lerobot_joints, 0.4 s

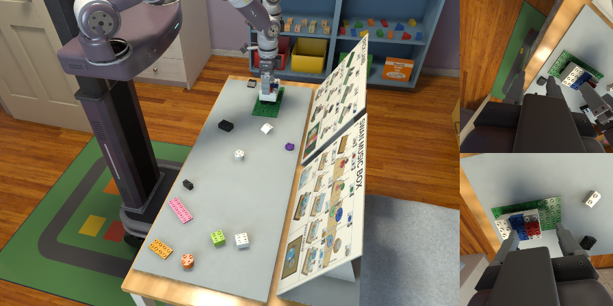R joints -41 67 21 53 0 38 39, 447 142 108, 1 1 -100, 4 -100 0, 78. L joints 20 40 35 86 0 19 0, 420 322 145, -1 -1 -100, 34 -94 0, 46. Torso joints 821. Base. Camera 674 -967 873, -24 67 -70, 96 28 -6
{"right_j1.pos": -40.6, "right_j2.pos": 67.5, "right_j3.pos": 20.6, "right_j4.pos": 53.0, "right_j5.pos": -0.3, "right_j6.pos": 38.2, "right_j7.pos": 38.7, "right_grip.pos": 83, "left_j1.pos": 20.2, "left_j2.pos": 40.4, "left_j3.pos": 35.0, "left_j4.pos": 86.1, "left_j5.pos": 0.2, "left_j6.pos": 18.9, "left_j7.pos": -0.4, "left_grip.pos": 49, "t1.pos": 820.8, "forward.pos": 0.0, "left.pos": 0.0, "turn_left.pos": 0.0}

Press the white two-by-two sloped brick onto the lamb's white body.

{"right_j1.pos": -31.6, "right_j2.pos": 48.9, "right_j3.pos": 33.2, "right_j4.pos": 73.7, "right_j5.pos": -1.0, "right_j6.pos": 23.8, "right_j7.pos": 21.2, "right_grip.pos": 83, "left_j1.pos": 19.9, "left_j2.pos": 40.4, "left_j3.pos": 35.0, "left_j4.pos": 86.1, "left_j5.pos": 0.2, "left_j6.pos": 18.9, "left_j7.pos": -0.1, "left_grip.pos": 49, "t1.pos": 820.8, "forward.pos": 0.0, "left.pos": 0.1, "turn_left.pos": 0.0}
